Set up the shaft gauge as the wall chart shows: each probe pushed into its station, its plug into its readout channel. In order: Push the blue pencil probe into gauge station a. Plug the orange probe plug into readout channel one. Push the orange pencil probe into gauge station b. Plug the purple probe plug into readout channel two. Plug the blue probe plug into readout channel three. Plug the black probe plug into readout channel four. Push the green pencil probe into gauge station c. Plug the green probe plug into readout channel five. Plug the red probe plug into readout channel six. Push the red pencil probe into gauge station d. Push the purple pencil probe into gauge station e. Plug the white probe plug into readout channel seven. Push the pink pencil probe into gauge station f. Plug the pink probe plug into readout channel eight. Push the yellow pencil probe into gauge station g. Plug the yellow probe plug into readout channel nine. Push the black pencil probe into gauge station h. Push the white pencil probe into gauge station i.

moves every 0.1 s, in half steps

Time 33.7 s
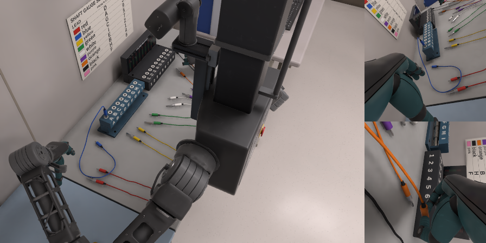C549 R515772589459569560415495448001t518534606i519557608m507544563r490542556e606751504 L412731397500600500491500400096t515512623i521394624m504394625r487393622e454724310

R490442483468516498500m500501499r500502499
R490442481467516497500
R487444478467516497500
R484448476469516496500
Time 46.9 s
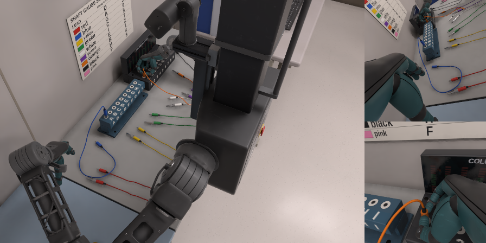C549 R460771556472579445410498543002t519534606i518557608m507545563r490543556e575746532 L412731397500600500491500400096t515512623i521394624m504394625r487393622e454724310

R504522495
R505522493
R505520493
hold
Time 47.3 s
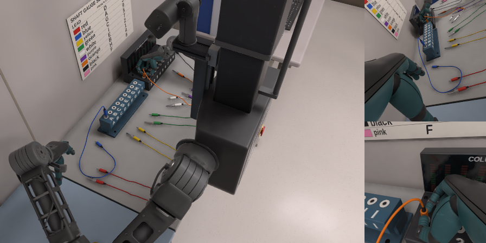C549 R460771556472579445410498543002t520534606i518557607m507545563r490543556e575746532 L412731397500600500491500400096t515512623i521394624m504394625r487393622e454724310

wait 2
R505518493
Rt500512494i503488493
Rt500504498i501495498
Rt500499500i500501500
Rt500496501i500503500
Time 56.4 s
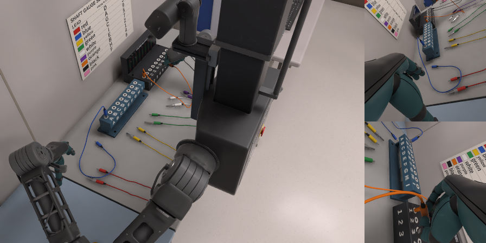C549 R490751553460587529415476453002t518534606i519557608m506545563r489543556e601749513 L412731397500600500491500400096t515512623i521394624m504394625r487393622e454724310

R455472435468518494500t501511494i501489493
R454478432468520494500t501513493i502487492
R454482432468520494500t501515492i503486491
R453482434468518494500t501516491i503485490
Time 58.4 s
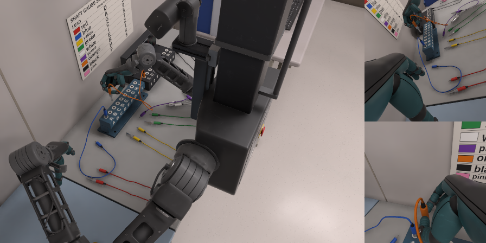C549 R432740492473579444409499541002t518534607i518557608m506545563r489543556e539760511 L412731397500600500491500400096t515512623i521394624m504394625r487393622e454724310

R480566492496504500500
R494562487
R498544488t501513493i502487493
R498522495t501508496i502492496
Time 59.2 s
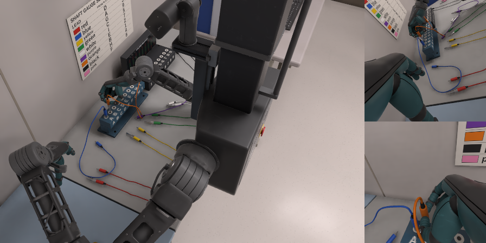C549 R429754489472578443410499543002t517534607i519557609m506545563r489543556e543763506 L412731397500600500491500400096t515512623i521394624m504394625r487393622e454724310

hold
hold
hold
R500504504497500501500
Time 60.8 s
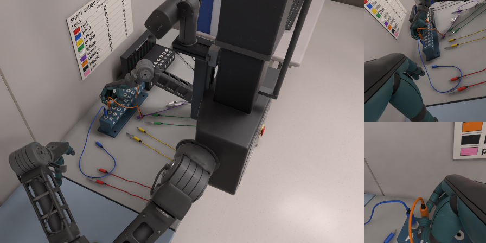C549 R429758490471575441410499543002t518534607i519557608m506545563r489543556e546764505 L412731397500600500491500400096t515512623i521394624m504394625r487393622e454724310

R500510500t501511495i502490495
R500510500t501510495i502491495
R501512498
R501498498t501511494i501489494
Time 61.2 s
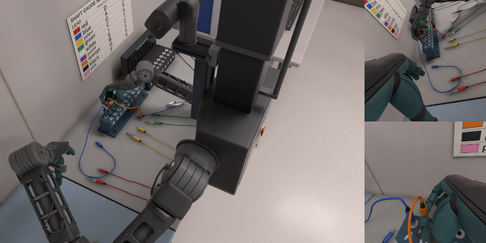C549 R429760490471575441410499543002t518534607i520557608m506545563r489543556e547764505 L412731397500600500491500400096t515512623i521394624m504394625r487393622e454724310

Rt501512494
Ri501488493
hold
hold
hold
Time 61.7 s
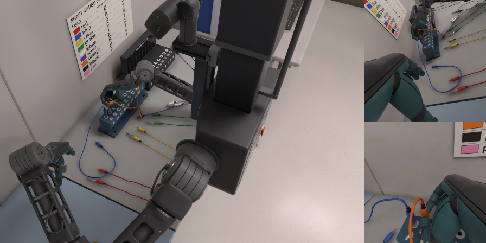C549 R429759490471575441410499543002t517534607i518557609m506545563r489543556e547764505 L412731397500600500491500400096t515512623i521394624m504394625r487393622e454724310

R501500503t503514493i503487492
R502504501t503515492i503485491
R500508500t503517490i504484489
R500512500t502512494i503488493
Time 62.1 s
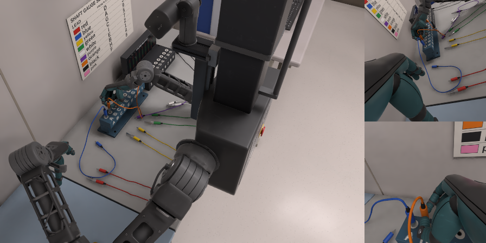C549 R429760490471575441410499543001t518534607i519557609m506545563r489543556e547764505 L412731397500600500491500400096t515512623i521394624m504394625r487393622e454724310

R503516499t502514493i503487492
R503516499t501515492i500486491
R500516500t502516491i499485490
R501520498t502517490i502484489
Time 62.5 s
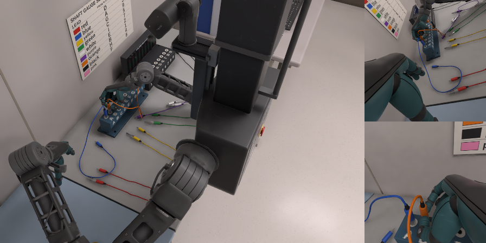C549 R429761490471575441410498543001t518534607i519557609m506545563r489543556e548765504 L411731397500600500491500400096t515512623i521394624m504394625r487393622e454724310

R503522499
R503522497
R503522497
R503522497
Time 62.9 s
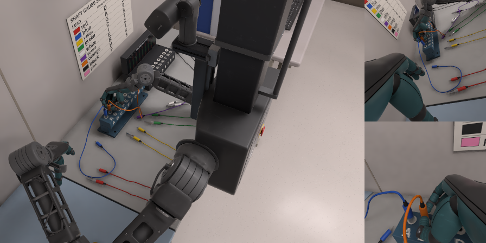C549 R429764490471575441410499543002t519534607i519557608m506545563r489543556e549765504 L412731397500600500491500400096t515512623i521394624m504394625r487393622e454724310

R505522498
hold
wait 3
R503516497t500514493i502487493
Rt500505498i501495498
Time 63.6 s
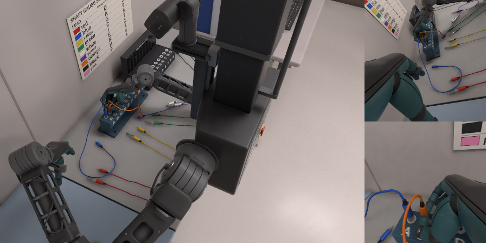C549 R429764491470575441410498543002t519534607i520557608m506545563r489543556e549765504 L411731397500600500491500400096t515512623i521394624m504394625r487393622e454724310

Rt500499500i500501500
Rt500496501i498503500
Rt500494502i499505500
Rt499493501i499509500m500499505r500498504
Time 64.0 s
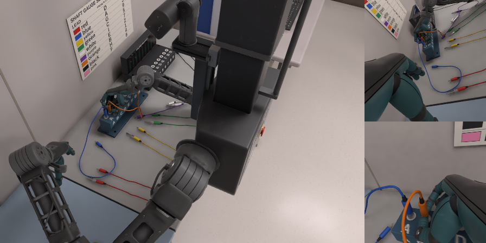C549 R429766490471575441410499543005t519532607i519560608m506545563r489543556e549765503 L412731397500600500491500400096t515512623i521394624m504394625r487393622e454724310

Rt498497499i498508499m500499506r500499505
Ri498504500m500500506r500500506
R501498503i499500500m500500506r501499506
R507486516i500498500m500500505
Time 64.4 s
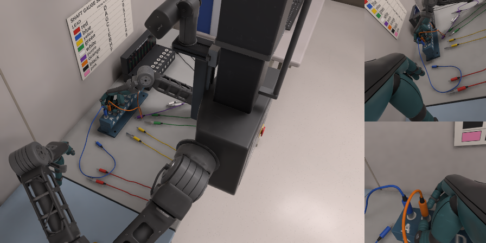C549 R429766490471575441410499543013t518528607i517568608m506544569r489542562e550765503 L412731397500600500491500400096t515512623i521394624m504394625r487393622e454724310

R515472527r500499503
R523458533502496501500m500500502
R527452530506492502500r500500501
R525458519510482508500
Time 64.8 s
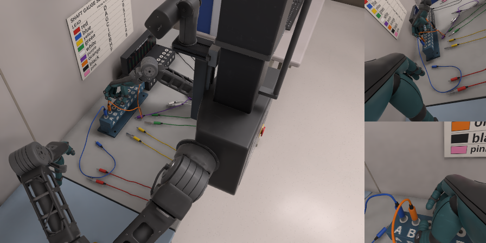C549 R433759496472576441409498541012t517528606i517566608m506544574r490540566e551763509 L412731397500600500491500400096t515512623i521394624m504394625r487393622e454724310

R522468504515474512500
R520472497516470515500
R520474493516470515500
R520476493516470513500
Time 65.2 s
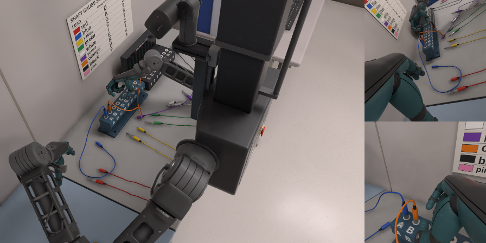C549 R439751497476580445403484520012t517528606i517566608m506544574r490540566e554760515 L412731397500600500491500400096t515512623i521394624m504394625r487393622e454724310

R522476494516470513500
R525478497516470515500
R530482501516470515500
R532490502516470515500
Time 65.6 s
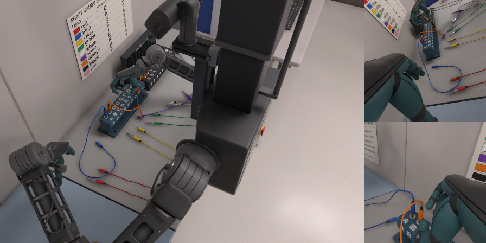C549 R445746496478585451404472495012t517528606i517566608m506544574r490540566e556757521 L412731397500600500491500400096t515512623i521394624m504394625r487393622e454724310

R533496504516470515500
R532500506516470513500e518494509
R531504508516470513500
R530510510516470515500
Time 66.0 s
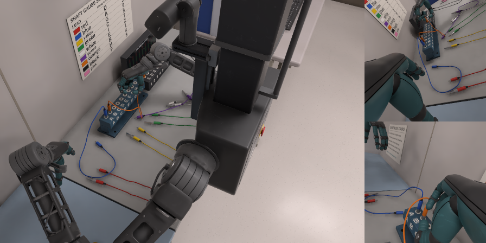C549 R452746498479588457412465470012t517528606i517566608m506544574r490540566e561755523 L412731397500600500491500400096t515512623i521394624m504394625r487393622e454724310

R530512512516470515500
R528514511516470513500
R528516511516470513500
R528518511516470513500
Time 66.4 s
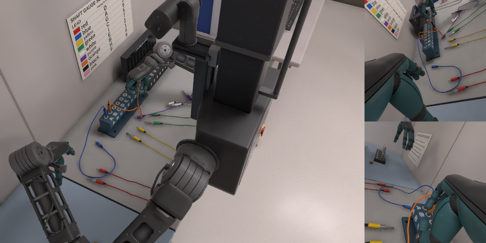C549 R458749500478591464425461446012t517528606i517566608m506544574r490540566e565753525 L412731397500600500491500400096t515512623i521394624m504394625r487393622e454724310

R526518510516470513500
R524520510516470515500
R522522509516470515500
R520526508518470514500
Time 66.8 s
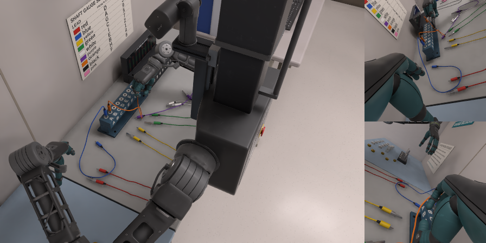C549 R463754503475592470444461426012t517528606i517566608m506544574r490540566e568752526 L412731397500600500491500400096t515512623i521394624m504394625r487393622e454724310

R517528507518470514500
R513532505516470513500
R511534504516470513500
R506532502516470515500
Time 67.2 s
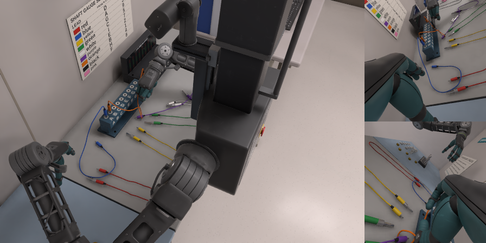C549 R466760504472593476464467413012t517528606i517566608m506544574r490540566e568751527 L412731397500600500491500400096t515512623i521394624m504394625r487393622e454724310

R504532501516470515500
R501532498517470516500
R498534499518470514500
R496534499516470513500
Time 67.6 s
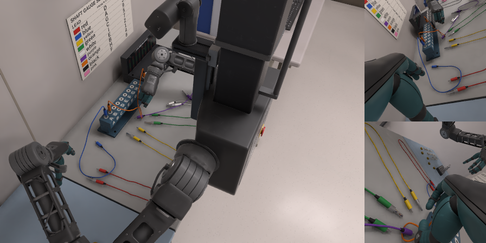C549 R466768504465592482492477403012t517528606i517566608m506544574r490540566e566751528 L412731397500600500491500400096t515512623i521394624m504394625r487393622e454724310

R496534499516470515500
R497534497517470516500
R497532497518472514500
R496530499515474512500
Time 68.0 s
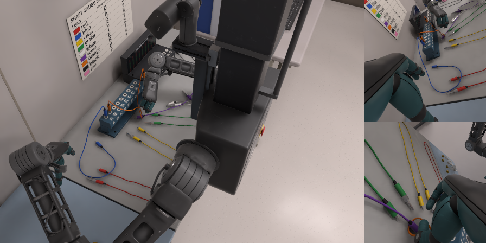C549 R465775504460590484513489401012t517528606i517566608m506544574r490540566e563751528 L412731397500600500491500400096t515512623i521394624m504394625r487393622e454724310

R496526500513478511500
R498520499510482508500
R501514498507486505500
R500508500
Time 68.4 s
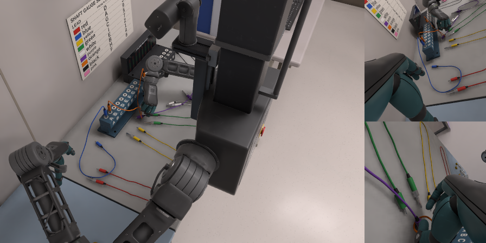C549 R465780504455588485530499405012t517528606i517566608m506544574r490540566e562750529 L412731397500600500491500400096t515512623i521394624m504394625r487393622e454724310

R498502499502498501500
hold
hold
R499514497500506500500t500501500i500499500
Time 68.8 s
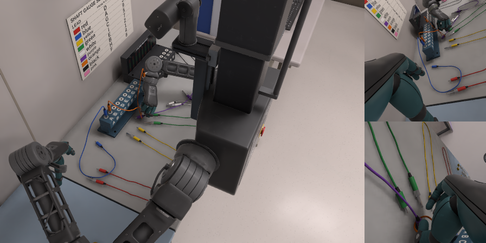C549 R464780504455588486531500405012t517528606i517566608m506544574r490540566e562750529 L412731397500600500491500400096t515512623i521394624m504394625r487393622e454724310

R498530495499508502500t500503499i500497499m500500499r500500499
R500534496t500501500i500499500m500500501r500499500
R499526497500502500500m500500501r500500501
R499514502r500500501
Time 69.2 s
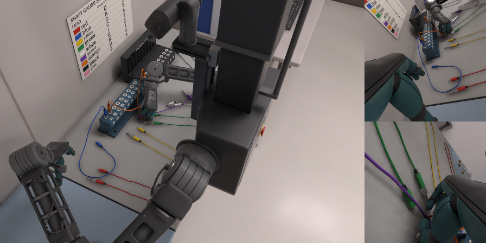C549 R464786503454588487527500404009t518529606i518565608m506543574r490540566e563752527 L412731397500600500491500400096t515512623i521394624m504394625r487393622e454724310

hold
hold
R500500500t500505500i501495500
hold
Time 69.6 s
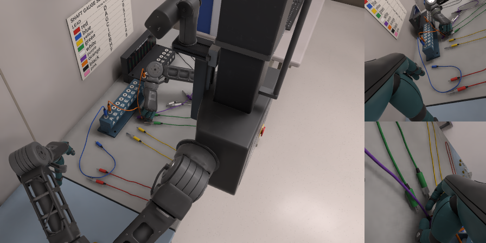C549 R464787503454588487527500404006t517531606i518562608m506543575r490540566e563752527 L412731397500600500491500400096t515512623i521394624m504394625r487393622e454724310

Ri501495500
Ri500495500
Rt500501500i500495500
Rt500502500i500495500
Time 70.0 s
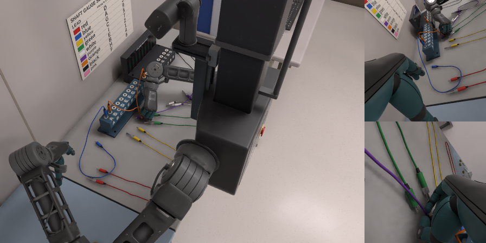C549 R464787503454588487527500404000t517534606i518556608m506543575r490540566e563752527 L412731397500600500491500400096t515512623i521394624m504394625r487393622e454724310

Rt500503500i501495500
Rt500503500i501495499
Rt500503500i501495499
Rt500498500i501495499
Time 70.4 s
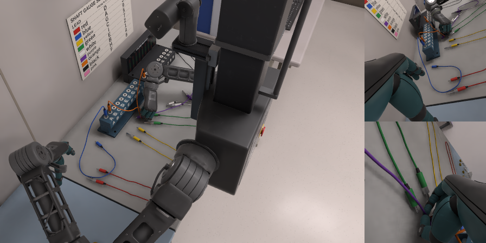C549 R464787503454588487527500404000t518537607i519552609m506543575r490540566e563752527 L412731397500600500491500400096t515512623i521394624m504394625r487393622e454724310

Rt500502498i500497498m500500499r500500499
Rt501506497i501495496m500500497r500500497
hold
Rt500505498m500500497r500500497
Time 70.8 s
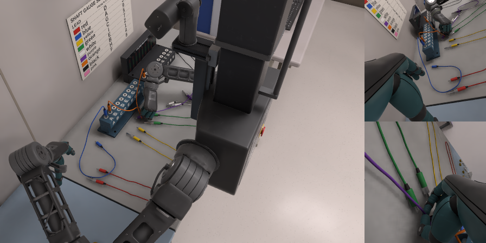C549 R464787503454588487527500404000t518537606i520551608m506544572r490540564e563752527 L412731397500600500491500400096t515512623i521394624m504394625r487393622e454724310

Rm500500497r500500497
Rm500500497r500500497
Ri500496498m500500497r500500497
Rm500500497r500500497
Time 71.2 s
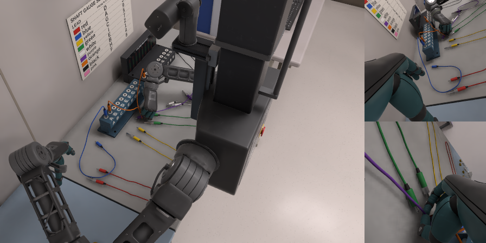C549 R464787503454588487527500404000t518537606i520551608m506544568r490540560e563752527 L412731397500600500491500400096t515512623i521394624m504394625r487393622e454724310

Rm500500497r500501497
Rm500500497
Rr500501499
Rm500501498r500501499
R509494504r500501499
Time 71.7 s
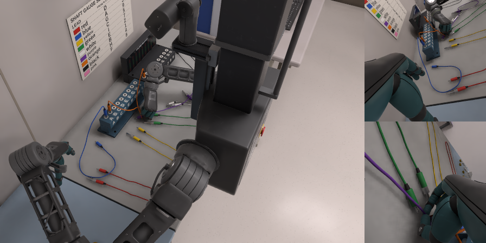C549 R464787503454588487527500404000t518537606i520551608m506544564r490542557e563752527 L412731397500600500491500400096t515512623i521394624m504394625r487393622e454724310

R519488507
R530482516e528494505
R538478524
R542480530
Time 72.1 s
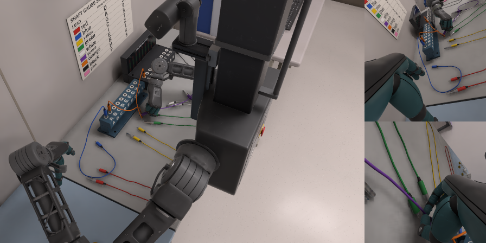C549 R470783506454588488527501404000t518537606i520551608m506545564r490542556e569750528 L412731397500600500491500400096t515512623i521394624m504394625r487393622e454724310

R541480532500502500500
R533486535500514500500
R526492536500526500500
R522494537498532499500
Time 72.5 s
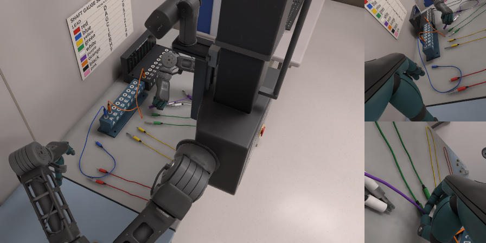C549 R477780513453588491520501402000t518537606i520551608m506545564r490542556e579746530 L412731397500600500491500400096t515512623i521394624m504394625r487393622e454724310

R522494537498534499500
R519494538500534500500
R519496538500532500500
R516502541500528500500
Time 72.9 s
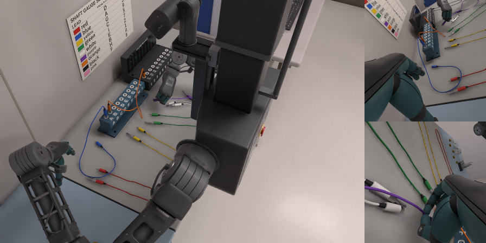C549 R482779523453588504492500400000t518537606i520551608m506545564r490542556e589744528 L412731397500600500491500400096t515512623i521394624m504394625r487393622e454724310

R513512544500520500500
R505524543500510500500
R499532536
R496532522
